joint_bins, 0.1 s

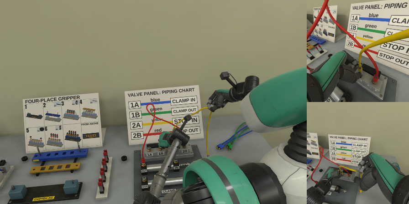R joints 74 49 -59 119 51 -74 97, 523 -69 1160, 21 58 -79, 94 -34 0, 0, tips 18 38 106, 19 54 109, 7 45 63, -10 43 56, -22 42 51. L joints 42 21 -47 90 6 -68 93, 623 62 949, 35 -41 -84, -81 -58 -5, 2, tips 16 -35 124, 16 -59 125, 7 -45 62, -10 -43 56, -22 -42 51. Torso joints 325. Base. Camera -272 415 1673, 85 -26 -45, -32 -95 -6

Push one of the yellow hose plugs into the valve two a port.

128 128 128 128 128 128 128 0 128 128 128 128 128 128 128 128 128 128 128 128 128 128 128 128 128 128 128 128 128 128 0 128 128 128 128 128 128 128 128 128 128 128 128 128 128 128 128 128 128 128
